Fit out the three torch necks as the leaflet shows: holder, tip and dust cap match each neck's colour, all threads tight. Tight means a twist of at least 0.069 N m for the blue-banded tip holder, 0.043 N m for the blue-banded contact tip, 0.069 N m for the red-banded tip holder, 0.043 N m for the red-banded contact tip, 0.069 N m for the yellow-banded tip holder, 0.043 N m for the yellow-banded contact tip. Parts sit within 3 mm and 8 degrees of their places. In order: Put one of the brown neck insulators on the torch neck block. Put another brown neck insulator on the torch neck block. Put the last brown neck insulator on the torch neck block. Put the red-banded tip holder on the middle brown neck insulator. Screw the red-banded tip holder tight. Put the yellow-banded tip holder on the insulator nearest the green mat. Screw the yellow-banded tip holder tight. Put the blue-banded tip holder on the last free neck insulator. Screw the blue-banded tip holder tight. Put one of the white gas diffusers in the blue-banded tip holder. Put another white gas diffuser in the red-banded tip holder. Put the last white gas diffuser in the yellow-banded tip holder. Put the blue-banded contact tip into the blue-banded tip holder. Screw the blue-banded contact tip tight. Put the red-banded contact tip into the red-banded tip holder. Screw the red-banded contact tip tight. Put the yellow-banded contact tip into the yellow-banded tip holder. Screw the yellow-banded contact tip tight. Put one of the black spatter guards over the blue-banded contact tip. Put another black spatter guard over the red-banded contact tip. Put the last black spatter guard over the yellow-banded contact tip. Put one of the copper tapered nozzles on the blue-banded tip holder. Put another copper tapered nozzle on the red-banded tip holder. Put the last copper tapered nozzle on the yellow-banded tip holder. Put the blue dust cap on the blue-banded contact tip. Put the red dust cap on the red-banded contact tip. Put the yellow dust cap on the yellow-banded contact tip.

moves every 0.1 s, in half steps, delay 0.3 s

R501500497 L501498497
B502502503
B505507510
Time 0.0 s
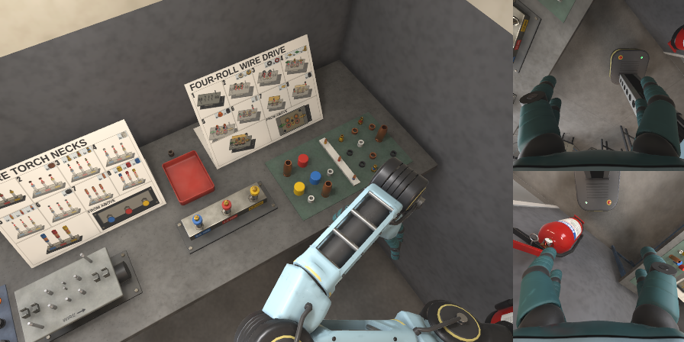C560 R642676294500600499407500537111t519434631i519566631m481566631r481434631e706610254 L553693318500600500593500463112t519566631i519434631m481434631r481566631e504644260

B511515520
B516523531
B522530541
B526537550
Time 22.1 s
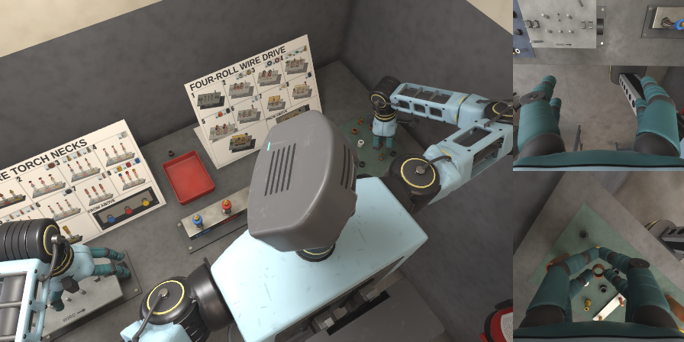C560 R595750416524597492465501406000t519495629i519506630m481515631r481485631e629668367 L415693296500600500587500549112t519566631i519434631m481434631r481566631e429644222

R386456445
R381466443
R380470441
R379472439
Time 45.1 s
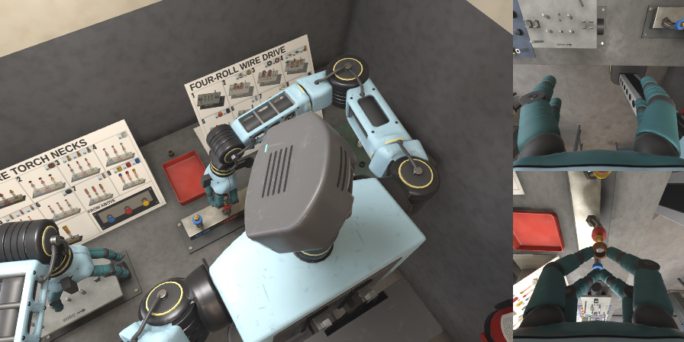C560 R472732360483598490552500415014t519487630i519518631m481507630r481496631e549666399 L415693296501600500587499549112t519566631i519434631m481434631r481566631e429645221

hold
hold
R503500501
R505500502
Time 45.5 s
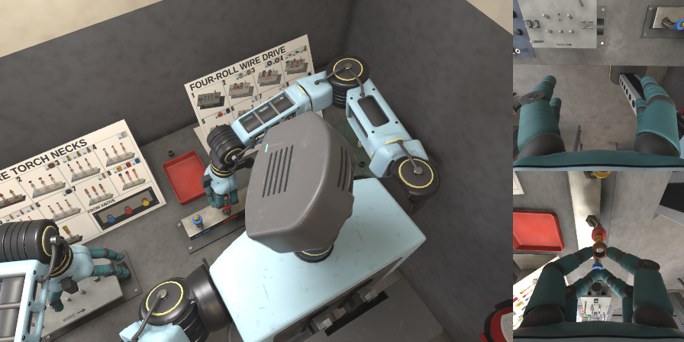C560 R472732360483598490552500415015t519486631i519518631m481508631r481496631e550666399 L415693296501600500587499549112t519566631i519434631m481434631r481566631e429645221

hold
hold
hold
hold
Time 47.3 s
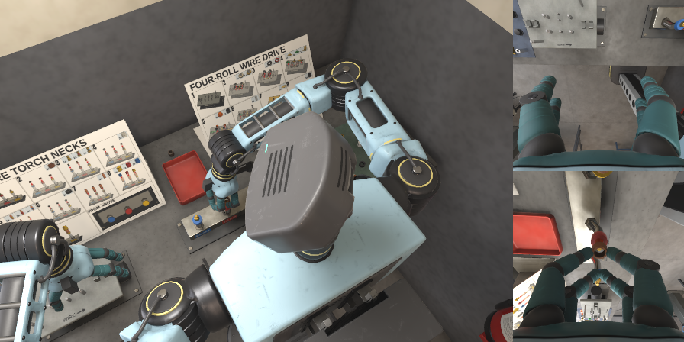C560 R472737360483598490552500415015t519486631i519518631m481508631r481496631e549669398 L415693296501600500587499549112t519566631i519434631m481434631r481566631e429645221

R502512499
R502508499
R502506499
R504504500
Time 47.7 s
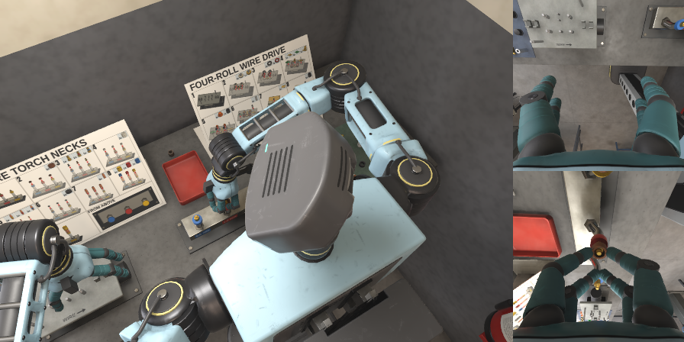C560 R472740360483598490552500415015t519486631i519518631m481508631r481496631e549670398 L415693296501600500587499549112t519566631i519434631m481434631r481566631e429645221

R504506500
R504506500
R504506498
R504506498
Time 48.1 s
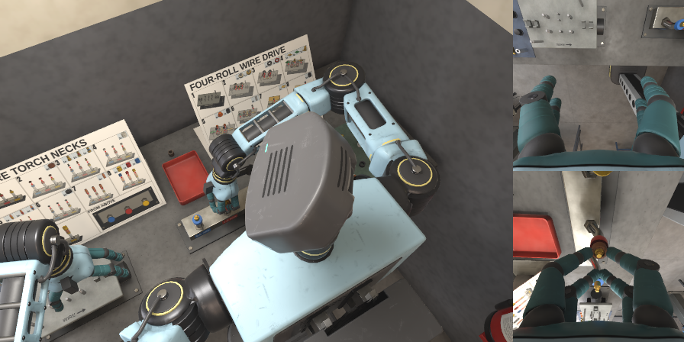C560 R472741360482598490552500415015t519486631i519518631m481508631r481496631e549670398 L415693296501600500587499549112t519566631i519434631m481434631r481566631e429645221

Rt500507498i500489497m500490496r500510495
R502498499t500509497i500487495m500487494r500513493
Ri500485494m500486493r500515492
Rt500510496
hold
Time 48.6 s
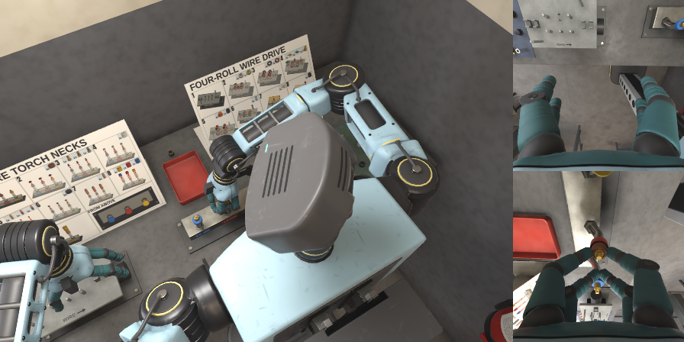C560 R472741360482598490552500415015t518486631i519517631m481507631r481496631e549671398 L415693296501600500587499549112t519566631i519434631m481434631r481566631e429645221

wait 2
Rt500508498i500488496m500488495r500512494
R504500500t500503499i500495499m500495498r500505498
Rt500499500i500501500m500501500r500499500
Rt500497500i500503500m500503500r500497500
Rt500495500i500505500m500505500r500495500
Rt500490500i500509500m500513500r500484500
Rt500493500i500507500r500484500
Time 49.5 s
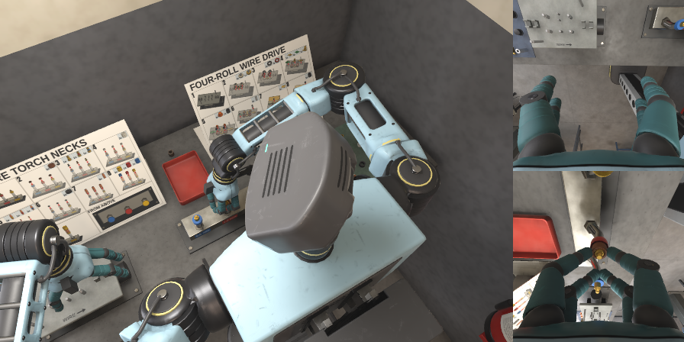C560 R472741360482598490552500415018t518484631i519519631m481509631r481494631e549671398 L415693296501600500587499549112t519566631i519434631m481434631r481566631e429645221

Rt500497500i500501500
Ri500497500
Rm500502500
hold
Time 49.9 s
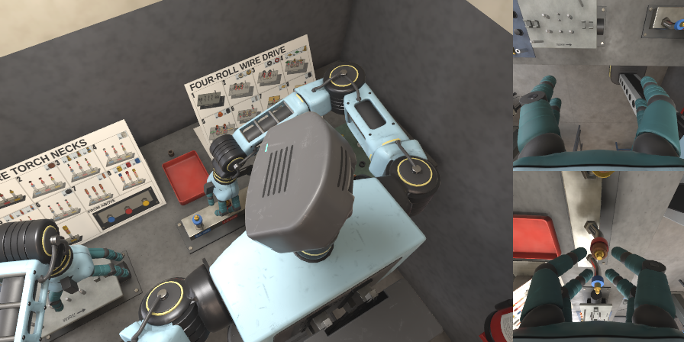C560 R472741360482598490552500415033t518476631i519525631m481521631r481479631e549671398 L415693296501600500587499549112t519566631i519434631m481434631r481566631e429645221

hold
R502492499
R502482499
R504464498
R507450501
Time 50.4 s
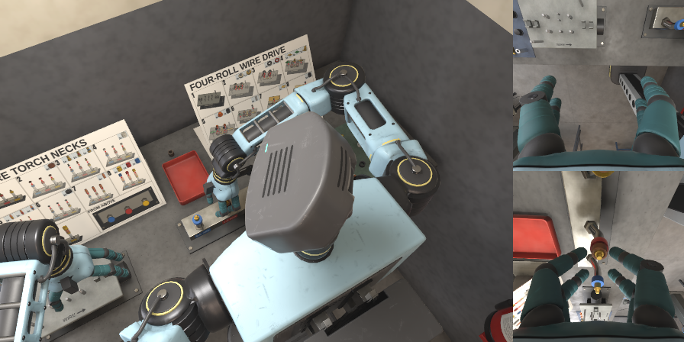C560 R472741360482598490552500415029t518477631i519523631m481522631r481477631e549671398 L415693296501600500587499549112t519566631i519434631m481434631r481566631e429645221

R526442515
R550444530
R578460553504492498500
R600480568505486496500
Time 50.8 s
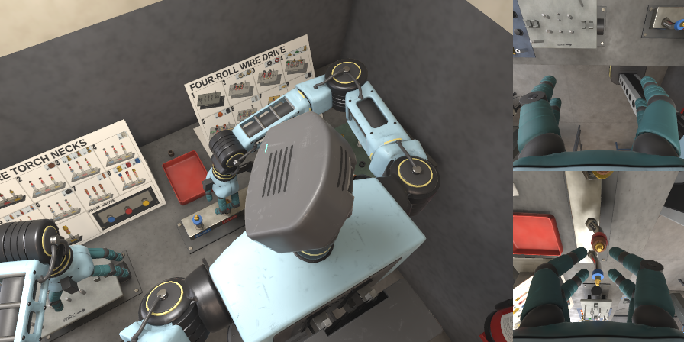C560 R473735361482598490552500415029t518477631i519522631m481522631r481477631e551668399 L415693296501600500587499549112t519566631i519434631m481434631r481566631e429645221

R610492581508480494500
R614498585508478492500
R614500585509476492500
R613502583509476492500e612490486
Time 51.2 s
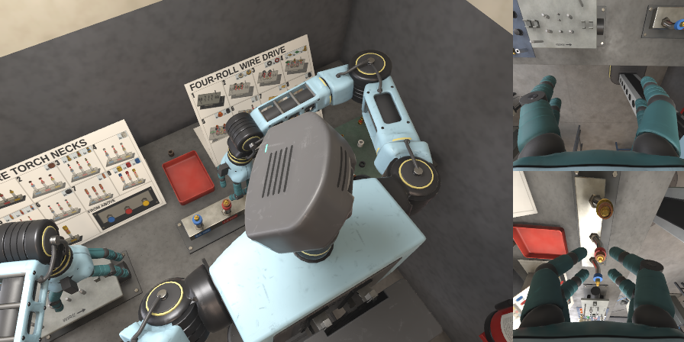C560 R486729370484598491557502418029t518477631i519522631m481522631r481477631e566665402 L415693296501600500587499549112t519566631i519434631m481434631r481566631e429645221

R614508581509476492500
R616514580509476492500i500498500m500498500r500502500
R615520578509476492500i500499500m500501500r500501500
R614522581509476492500i500501500m500501500
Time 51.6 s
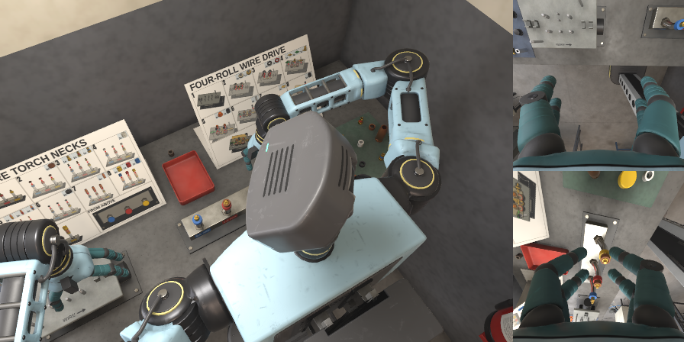C560 R504730384488599494567504426029t518477631i519522631m481522631r481477631e585664400 L415693296501600500587499549112t519566631i519434631m481434631r481566631e429645221

R614524581509478492500i500501500m500501500r500499500
R617524582510478493500
R616524580510478493500
R615522578510476493500
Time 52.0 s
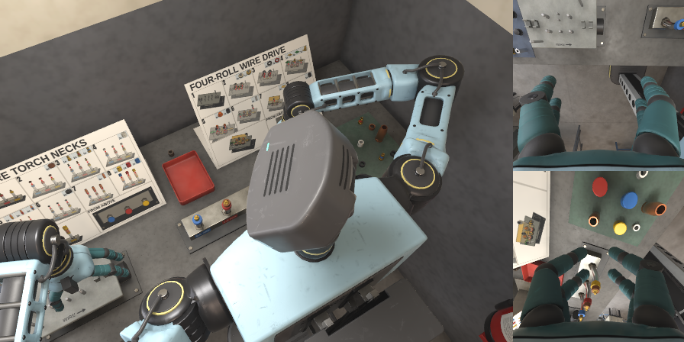C560 R522733397492600498576504436029t518477631i519522631m481523631r481478631e601665394 L415693296501600500587499549112t519566631i519434631m481434631r481566631e429645221

R613522577511476491500
R613522577511476491500
R613524579511476491500
R612524582510478493500
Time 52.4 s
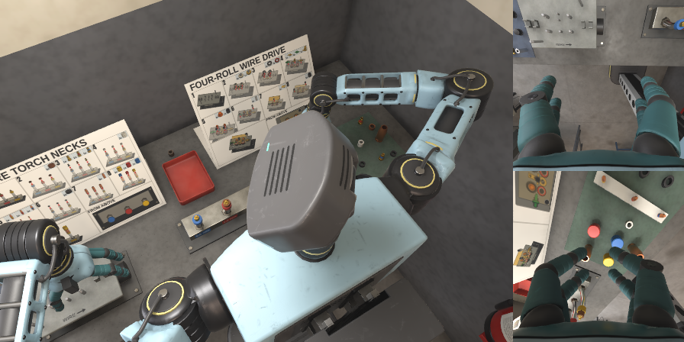C560 R540736410495600502584505446029t518477631i519522631m481523631r481478631e614666385 L415693296501600500587499549112t519566631i519434631m481434631r481566631e429645221

R611524582510478493500
R611524582510478493500
R611524582510476493500
R610522581512476493500
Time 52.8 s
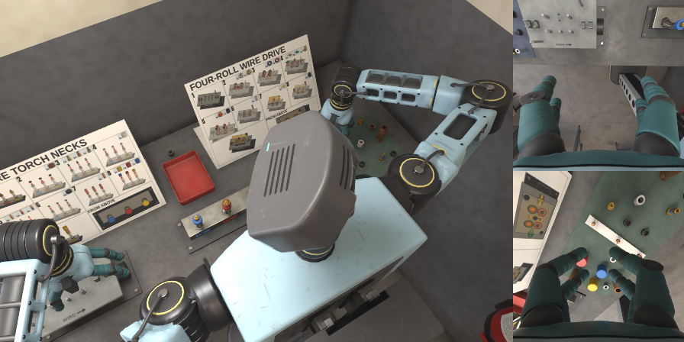C560 R557740423498600507590504457029t518477631i519522631m481523631r481477631e621667379 L415693296501600500587499549112t519566631i519434631m481434631r481566631e429645222

R612522580512476493500
R613522577512476493500
R614524576511476491500
R610530572510478493500
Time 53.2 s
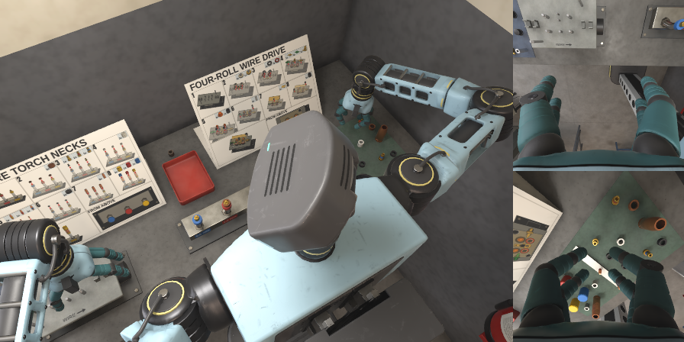C560 R575744436500599512595503470029t518477631i519522631m481523631r481477631e624668375 L415693296501600500587499549112t519566631i519434631m481434631r481566631e429645221

R592548560508484494500
R568568544
R540578526
R521576513e477512528
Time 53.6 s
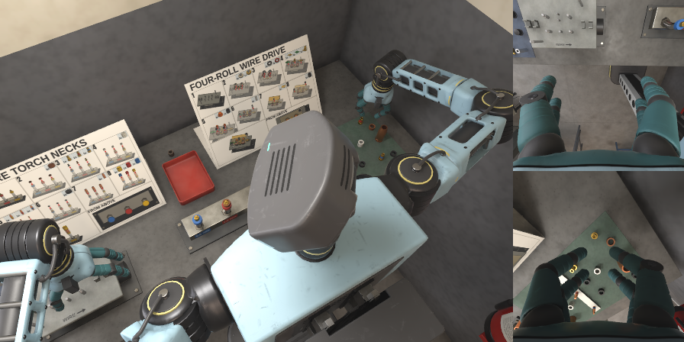C560 R593750449502599516598501483029t518477631i519522631m481523631r481477631e624668375 L415693296500600500587500549112t519566631i519434631m481434631r481566631e429645221

R508562503e479508522
R504544498
R503526497
hold
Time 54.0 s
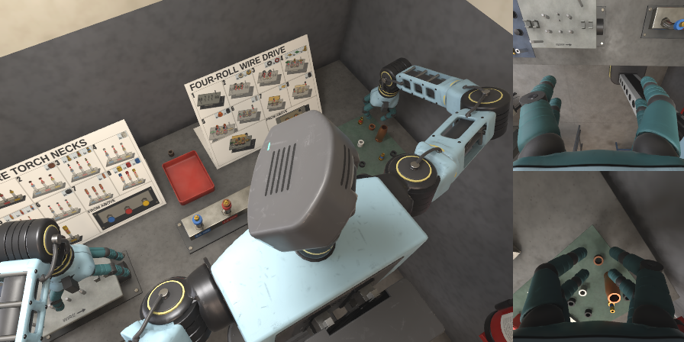C560 R597761452502599517599501483029t518477631i519522631m481523631r481477631e620670379 L415693296500600500587500549112t519566631i519434631m481434631r481566631e429645221

hold
hold
hold
hold
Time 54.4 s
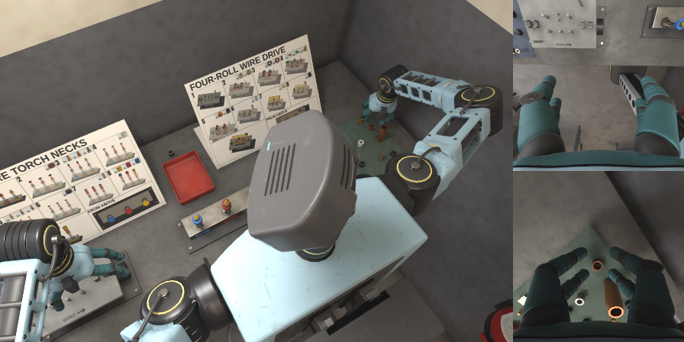C560 R597765452503598518599500483029t518477631i519522631m481523631r481477631e619671380 L415693296500600500587500549112t519566631i519434631m481434631r481566631e429645221

R499498498
R498496496
hold
hold
R499498498
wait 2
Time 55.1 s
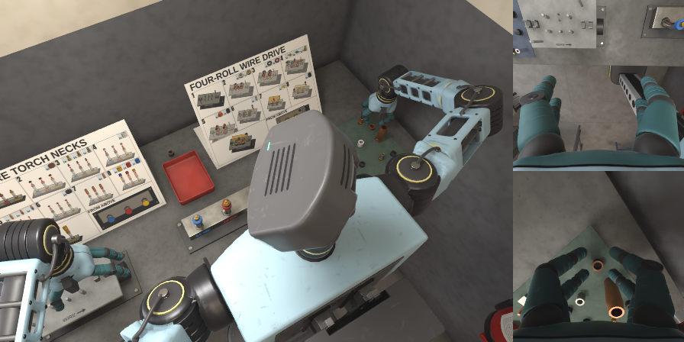C560 R597764452503598518599500483029t518477631i519522631m481523631r481477631e619671380 L415693296500600500587500549112t519566631i519434631m481434631r481566631e429645222

R500502500
R498506501
R499510503
R500512504
R500514504
R499514503
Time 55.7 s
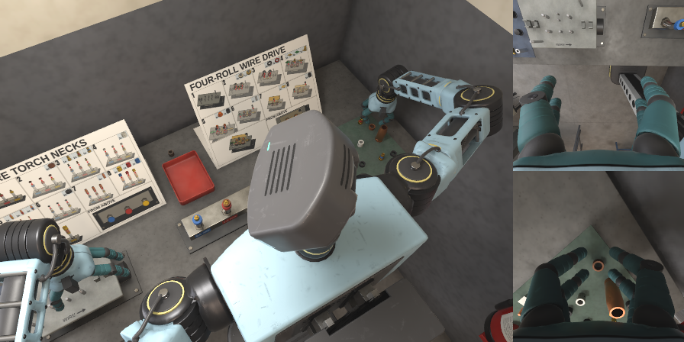C560 R597765452503598518599500483029t518477631i519522631m481523631r481477631e618671381 L415693296500600500587500549112t519566631i519434631m481434631r481566631e429645221

R500514500
R501514497
R501514497
R499514498
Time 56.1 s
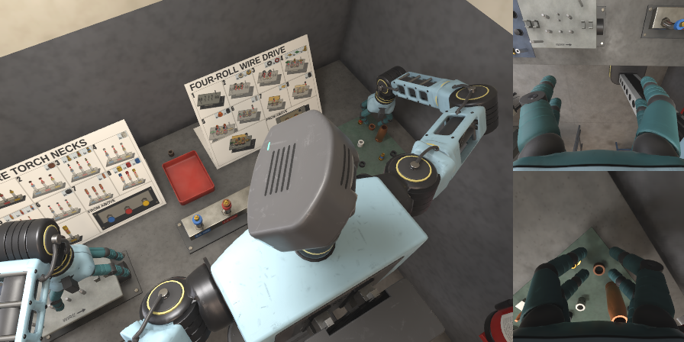C560 R597768453503598518599500483029t518477631i519522631m481523631r481477631e617672382 L415693296500600500587500549112t519566631i519434631m481434631r481566631e429645221

R499512498
R499510498
R501508497
hold
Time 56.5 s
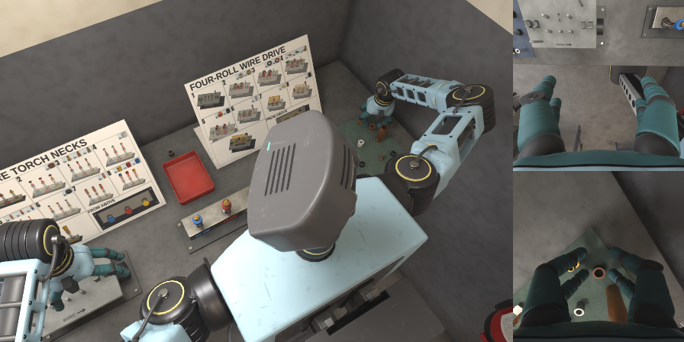C560 R597770453503598518599500483029t518477631i519522631m481523631r481477631e616673383 L415693296500600500587500549112t519566631i519434631m481434631r481566631e429645221

hold
R499498498
hold
Rr500501500
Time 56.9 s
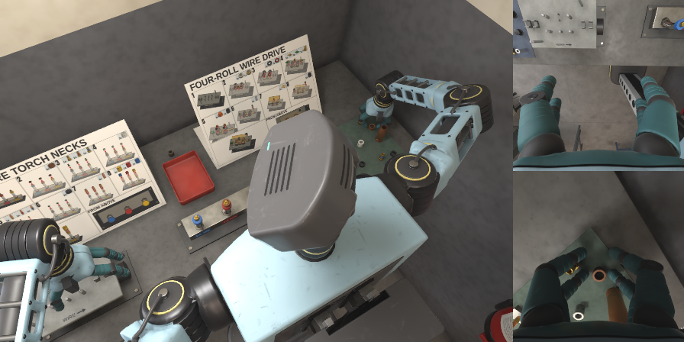C560 R597771453503598518599500483029t518477631i519522631m481522631r481477631e615673384 L415693296500600500587500549112t519566631i519434631m481434631r481566631e429645221

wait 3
R501498497
R503498497t500504500i500495500m500495500r500505500
hold
Rt500504500i500495500m500495500r500505500
Rt500504500i500495500m500495500r500505500
Rt500504500i500495500m500495500r500505500
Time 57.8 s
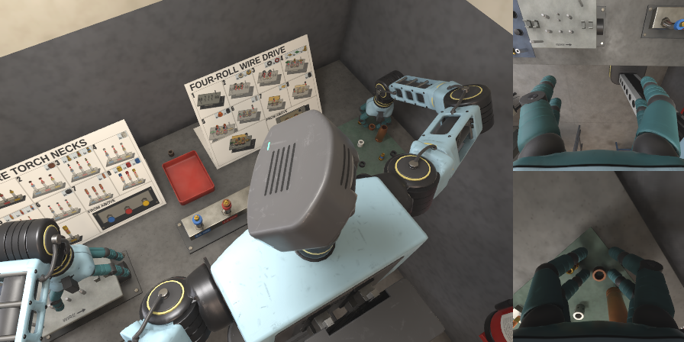C560 R597771453503598518599500483023t518480631i519520631m481520631r481481631e616673383 L415693296500600500587500549112t519566631i519434631m481434631r481566631e429645221

Rt500504500i500495500m500500499r500499500
Rt500504500i500495500m500500499r500499499
Rt500504500i500495500r500499499
Rt500504500i500495500
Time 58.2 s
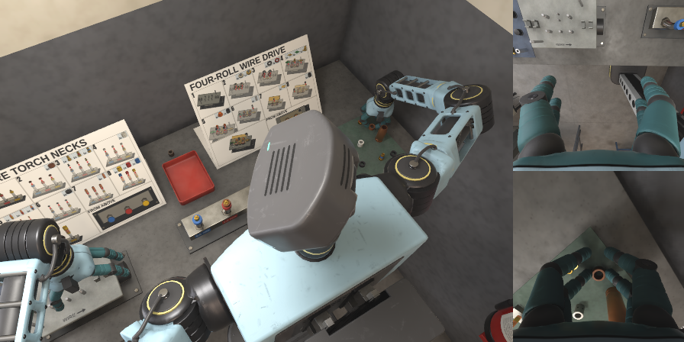C560 R597771453503598518599500483013t518484631i519514631m481518632r481483632e616673383 L415693296500600500587500549112t519566631i519434631m481434631r481566631e429645222

Rt500504500i500495500
Rt500504500i500495500m500501500
Rt500504500i500495500
Rt500504500
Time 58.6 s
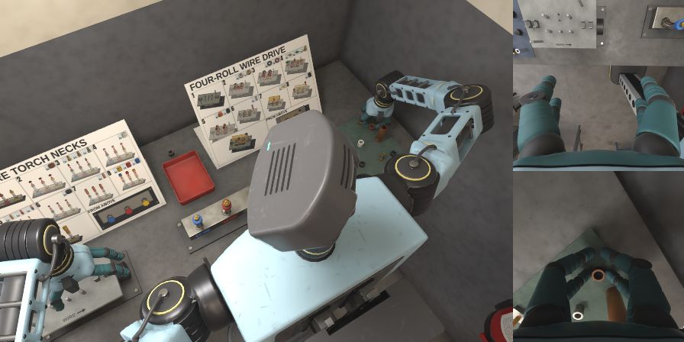C560 R597771453503598518599500483003t518489631i519509631m481518631r481482631e616673383 L415693296500600500587500549112t519566631i519434631m481434631r481566631e429645222

Rt500505500
Rt500503498i500494497m500494498r500506498
Rt500503499i500498499m500496500r500504500
Rm500499500
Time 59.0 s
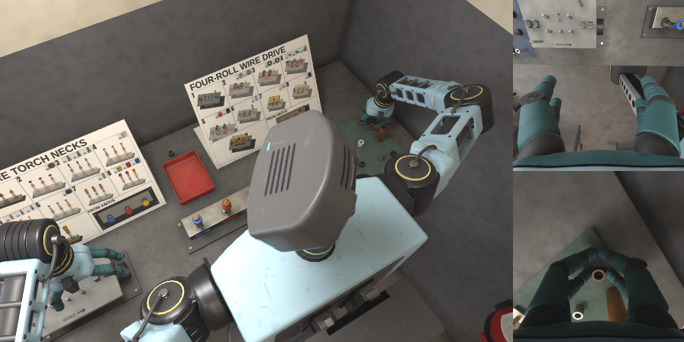C560 R597771453503598518599500483000t518493631i519506632m481519631r481482631e616673383 L415693296500600500587500549112t519566631i519434631m481434631r481566631e429645221

Rt500505498i500492496m500495498r500505498
Rt500510496i500484492m500486495r500513495
Rt500514493i500477487m500480491r500519491
hold
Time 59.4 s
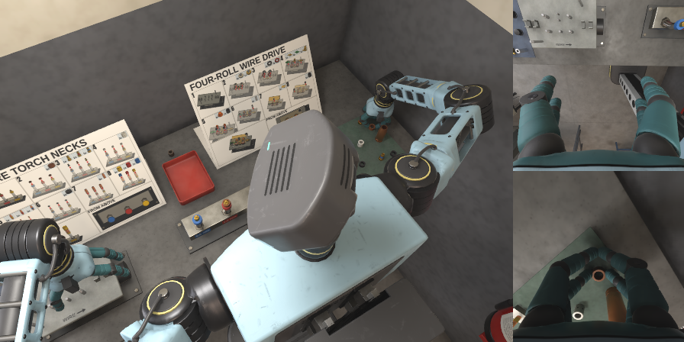C560 R597771453503598518599500483000t518494631i519506631m481518631r481484631e616673383 L415693296500600500587500549112t519566631i519434631m481434631r481566631e429645221

hold
R499492498i500479488
R499484498
R499466498
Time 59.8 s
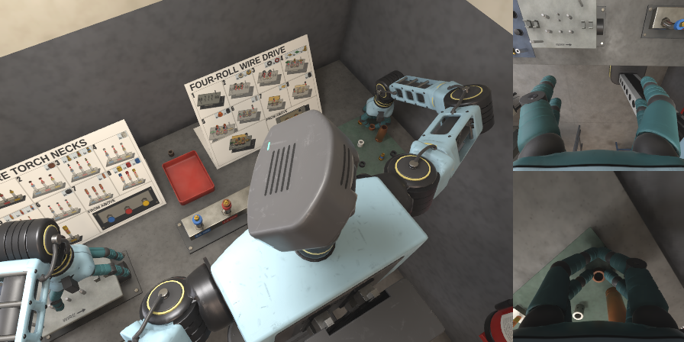C560 R597771453503598518599500483000t518494631i519505631m481516630r481485630e616673383 L415693296500600500587500549112t519566631i519434631m481434631r481566631e429645222

R499450498
R501428497
R500410496
R496394491
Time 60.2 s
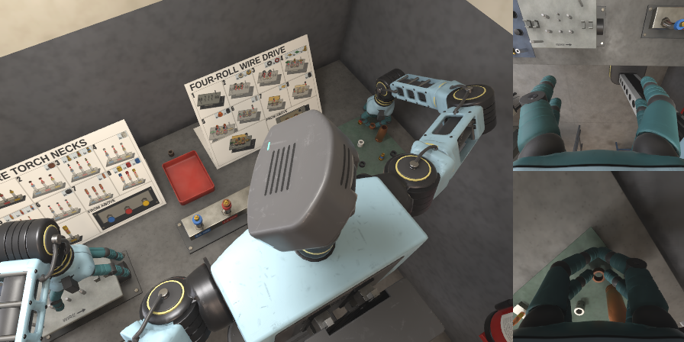C560 R597767453503598518599500483000t518494631i519505631m481516630r481485630e617672382 L415693296500600500587500549112t519566631i519434631m481434631r481566631e429645221

R485388487
R460402469
R433424451
R408448436
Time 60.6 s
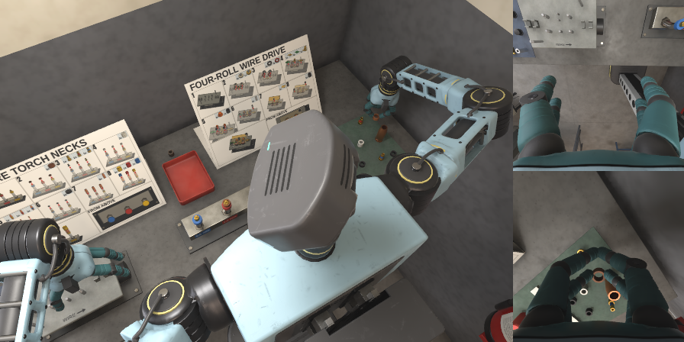C560 R596752452503598518599500483000t518494631i519505631m481516630r481485630e622668377 L416693296500600500587500549112t519566631i519434631m481434631r481566631e429645221

R394464429
R388474425
R388480420
R388480418
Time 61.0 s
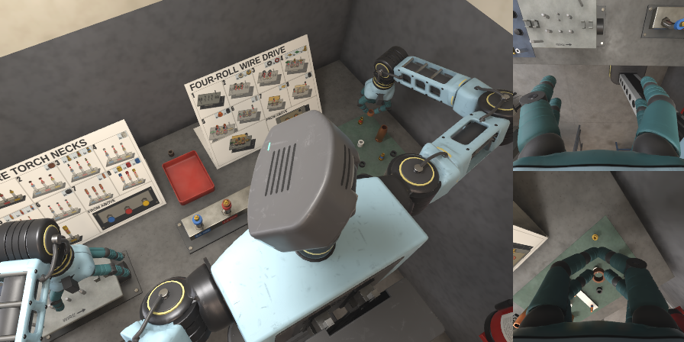C560 R584741443503598519599500483000t518494631i519505631m481515630r481485630e625667373 L415693296500600500587500549112t519566631i519434631m481434631r481566631e429645222

R389482416
R387482417
R387482417e462494543 Le500500500
R385482417
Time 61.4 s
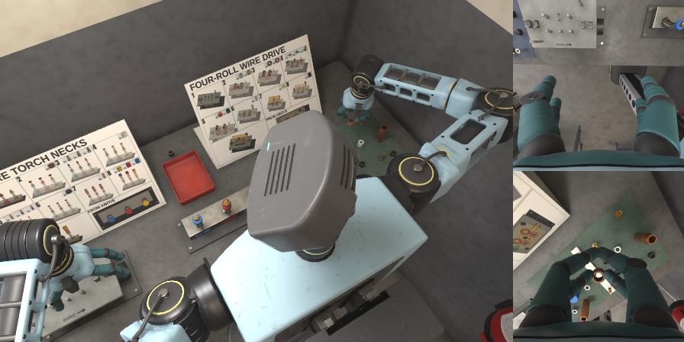C560 R566738431503598519599500483000t518494631i519505631m481515630r481485630e623667376 L415693296500600500587500549112t519566631i519434631m481434631r481566631e429645222

R384482420
R384482420
R386482419m500483493
R388480418
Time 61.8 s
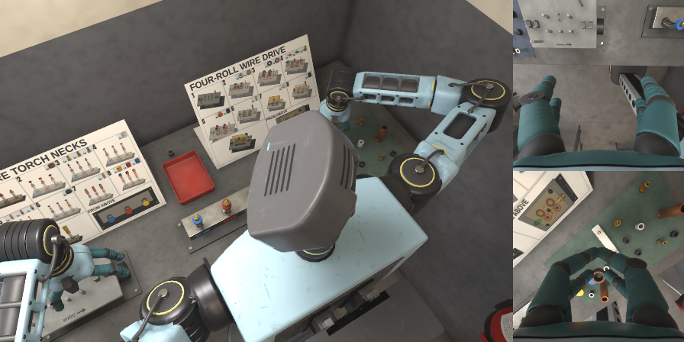C560 R547735418503598518599500483000t518494631i519505631m481515630r481485630e616666383 L415693296500600500587500549112t519566631i519434631m481434631r481566631e429645222

R388480418e399492560
R389480418e392488552
R394480418
R394480418
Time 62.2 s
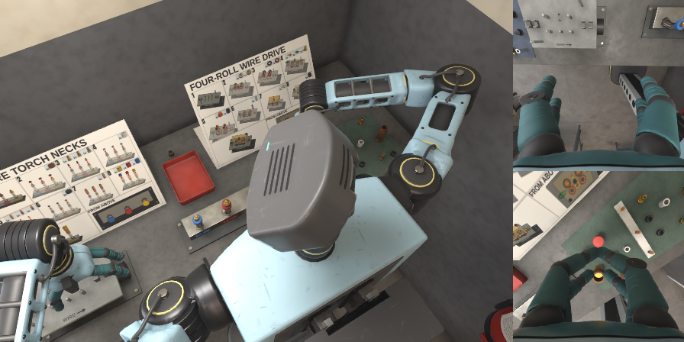C560 R526732404503598518599500483000t518494631i519505631m481515630r481485630e602666393 L415693296500600500587500549112t519566631i519434631m481434631r481566631e429645221

R394480418
R392486419
R392490419
R393496420
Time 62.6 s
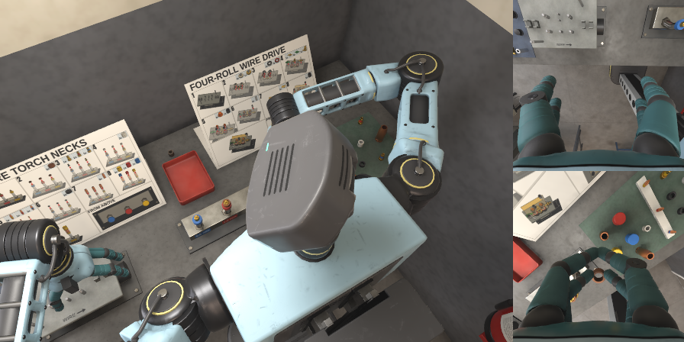C560 R509729391503598518599500483000t518494631i519505631m481515630r481485630e583665400 L415693296500600500587500549112t519566631i519434631m481434631r481566631e429645221

R394500422
R394502422e370502477
R391500421
R390500419
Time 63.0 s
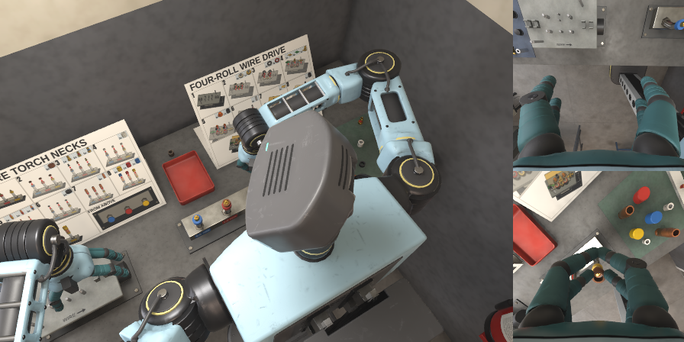C560 R493728380504598518599499483000t518494631i519505631m481515630r481485630e561665401 L415693296500600500587500549112t519566631i519434631m481434631r481566631e429645221

R390502419
R394502424
R404504431
R418506442
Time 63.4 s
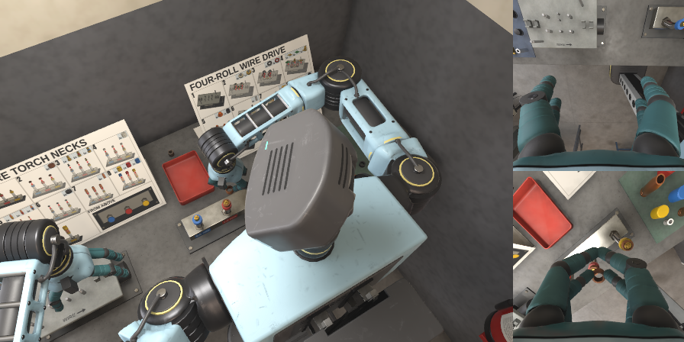C560 R473729366504598518599499483000t518494631i519505631m481515630r481485630e540666395 L415693296500600500587500549112t519566631i519434631m481434631r481566631e429644221

R434510455
R457516471
R476518486
R491514495
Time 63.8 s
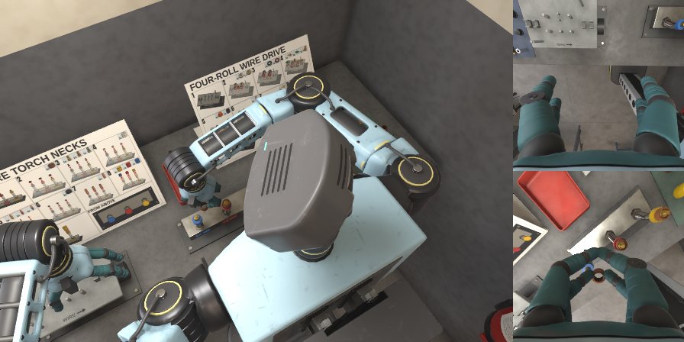C560 R460729357504598518599499483000t518494631i519505631m481515630r481485630e525667385 L415693296500600500587500549112t519566631i519434631m481434631r481566631e429644221

R500508500
hold
hold
hold
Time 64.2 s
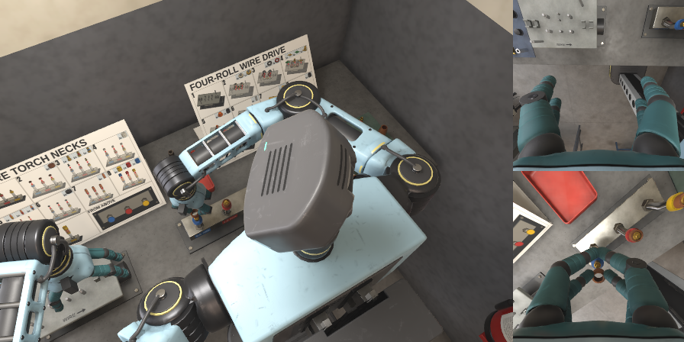C560 R457732356503598518599500483000t518494631i519505631m481515630r481485630e522669382 L415693296501600500587499549112t519566631i519434631m481434631r481566631e429644221

hold
hold
hold
R504498500
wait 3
R503500501
R503504501
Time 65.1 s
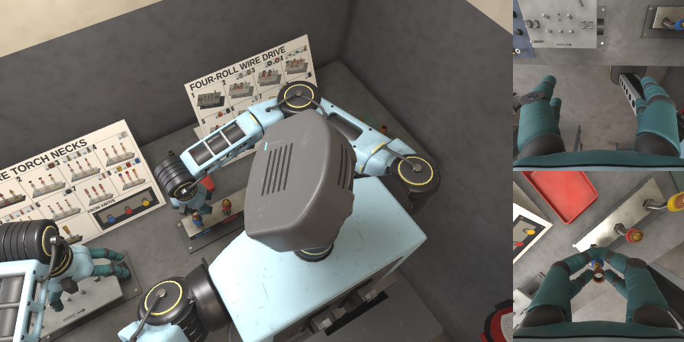C560 R457732356503598518599500483000t518494631i519505631m481515630r481485630e522669383 L415693296501600500587499549112t519566631i519434631m481434631r481566631e429644221

R501508502
R501512502
R501514502
R503514501
R504514500
R504512498
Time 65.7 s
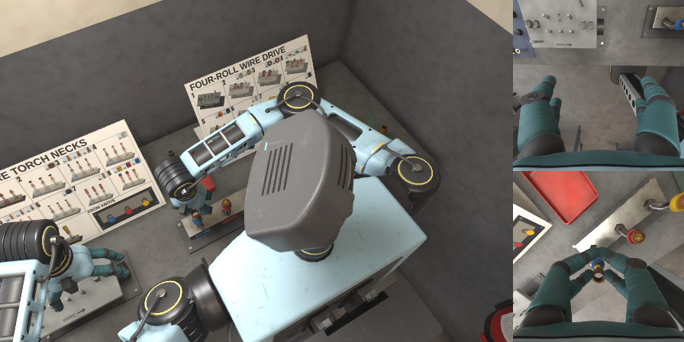C560 R457734356503598518599500483000t518494631i519505631m481515630r481485630e522669383 L415693296501600500587499549112t519566631i519434631m481434631r481566631e429644221

R504512498
R504510498
R504508498
R504506498
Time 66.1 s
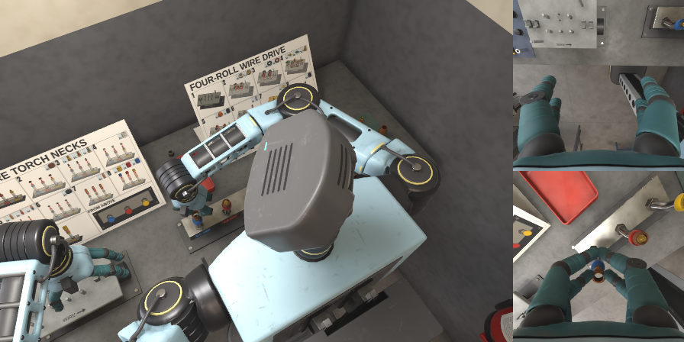C560 R457736356503598518599500483000t518494631i519505631m481515630r481485630e522671382 L415693296501600500587499549112t519566631i519434631m481434631r481566631e429644221

R502506499
hold
hold
hold
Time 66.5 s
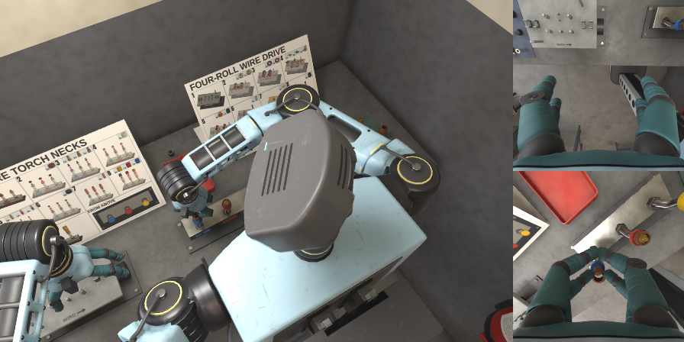C560 R457738356503598518599500483000t518494631i519505631m481515630r481485630e522671382 L415693296501600500587499549112t519566631i519434631m481434631r481566631e429644221

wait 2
R503500501
R502502504
hold
R503504501
R503504501
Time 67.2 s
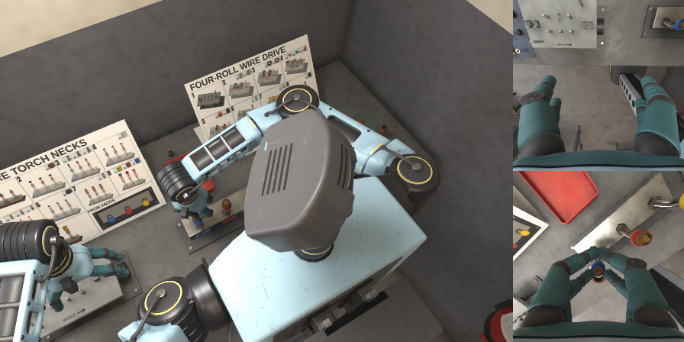C560 R457738356503598518599500483000t518494631i519505631m481515630r481485630e522671382 L415693296501600500587499549112t519566631i519434631m481434631r481566631e429644221

R502506499
R502506499
R502508499
R503508501
